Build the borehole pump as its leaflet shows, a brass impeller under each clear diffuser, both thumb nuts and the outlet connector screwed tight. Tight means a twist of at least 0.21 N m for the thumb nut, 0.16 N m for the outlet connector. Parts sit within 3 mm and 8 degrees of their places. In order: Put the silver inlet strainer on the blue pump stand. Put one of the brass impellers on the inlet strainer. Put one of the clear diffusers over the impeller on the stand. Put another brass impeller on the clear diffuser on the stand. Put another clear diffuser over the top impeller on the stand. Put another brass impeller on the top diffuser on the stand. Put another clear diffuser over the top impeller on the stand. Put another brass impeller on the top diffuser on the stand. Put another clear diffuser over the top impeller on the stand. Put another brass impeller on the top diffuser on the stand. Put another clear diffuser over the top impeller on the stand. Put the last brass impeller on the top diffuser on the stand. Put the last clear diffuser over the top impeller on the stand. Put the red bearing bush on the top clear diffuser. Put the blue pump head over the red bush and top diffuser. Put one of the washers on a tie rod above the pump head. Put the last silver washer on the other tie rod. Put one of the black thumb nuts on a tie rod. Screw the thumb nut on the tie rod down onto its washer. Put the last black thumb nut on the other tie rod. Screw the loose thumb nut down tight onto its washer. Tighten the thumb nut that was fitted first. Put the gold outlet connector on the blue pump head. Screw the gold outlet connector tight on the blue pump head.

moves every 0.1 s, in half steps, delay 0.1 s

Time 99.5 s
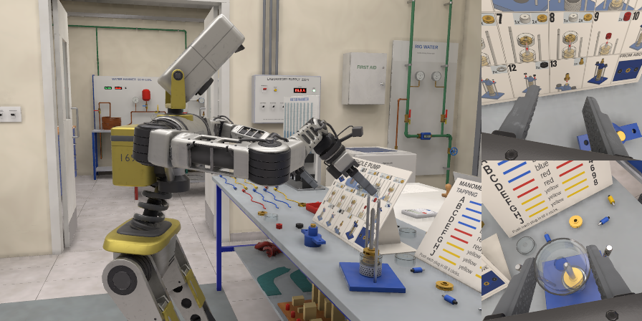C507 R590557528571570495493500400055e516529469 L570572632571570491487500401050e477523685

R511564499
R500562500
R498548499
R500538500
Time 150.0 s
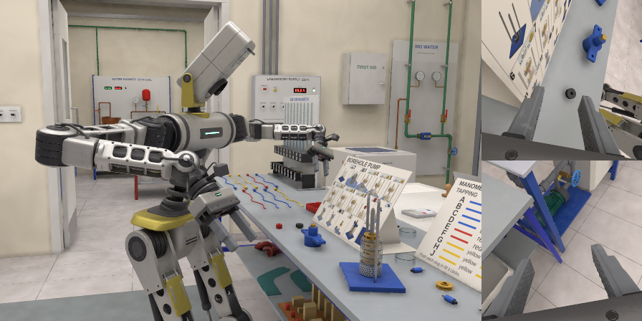C507 R503572467561569462447500415065e398522487 L584569681492567426414458472040e517528716

L542536534483506509500
L548542506487500506500
L542536495490498504500
L529526493494498503500
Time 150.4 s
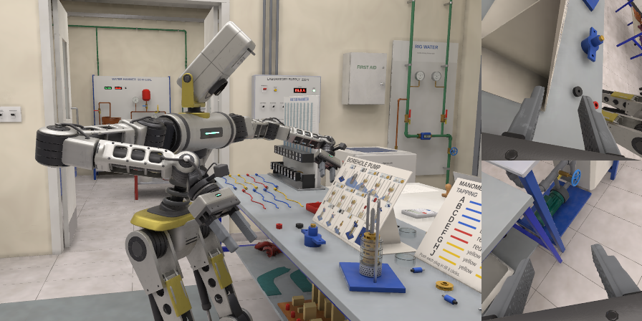C507 R503572467561569462447500415065e398522487 L593576685487557419415451479040e534525709

L515514495
L506504497500500500500
hold
hold
hold
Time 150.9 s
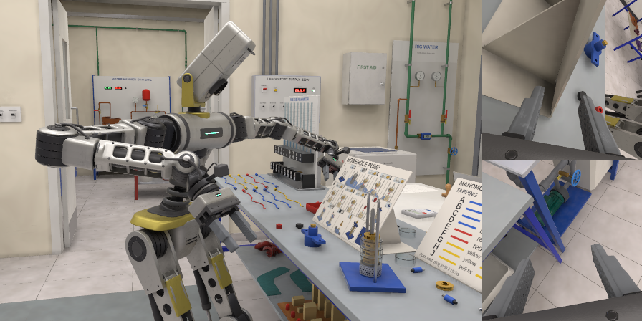C507 R503572467561569462447500415065e398522487 L595578684487556418416450479040e538524706

L499506492
L497512484
L496516478
L496518474
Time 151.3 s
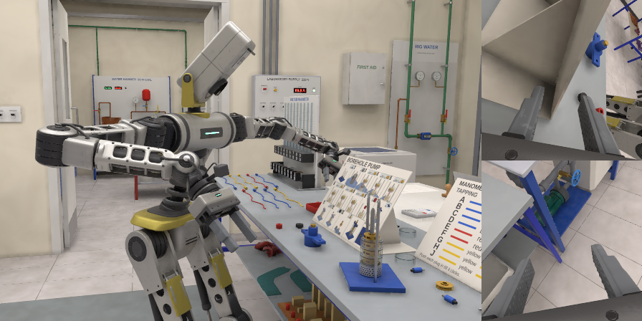C507 R503572467561569462447500415065e398522487 L594580681487556418416450480040e537524707

L495520470
L495520470
L496516476
L497512482
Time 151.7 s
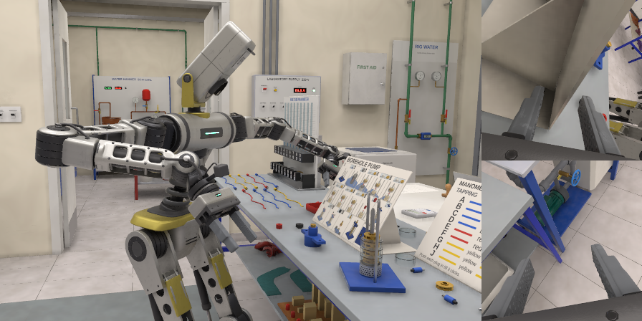C507 R503572467561569462447500415065e398522487 L594584675487556418416450479040e536524707

hold
L500502498
hold
L500500500500500500460
hold
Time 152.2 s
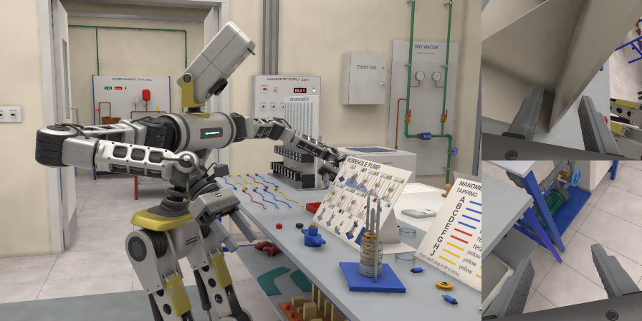C507 R503572467561569462447500415065e398522487 L593585674487556418416450479040e536524707

hold
hold
hold
hold
L492502499
